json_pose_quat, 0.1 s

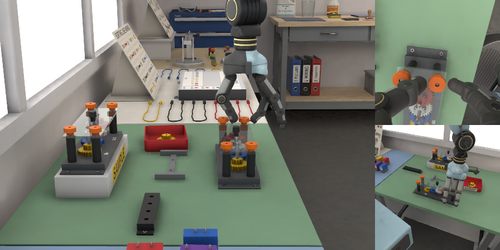R 558 -33 104, 0 0 -100, -94 -35 0, 32, tips 0 -29 174, 30 95 177, 0 27 178, -30 95 177. Base. Camera 284 1317 462, 29 -92 -27, -95 -30 -1
{"arm": {"position": [0.558, -0.033, 0.104], "rotation": [0.001, 0.821, -0.571, 0.000], "gripper": 0.032, "thumb": [0.000, -0.029, 0.174], "index": [0.030, 0.095, 0.177], "middle": [0.000, 0.027, 0.178], "ring": [-0.030, 0.095, 0.177]}, "base": [0.000, 0.000, 0.000]}

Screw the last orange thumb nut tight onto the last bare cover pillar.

{"arm": {"position": [0.558, -0.033, 0.118], "gripper": 0.034, "thumb": [0.000, -0.031, 0.175], "index": [0.030, 0.096, 0.176], "middle": [0.000, 0.026, 0.178], "ring": [-0.030, 0.094, 0.177]}}
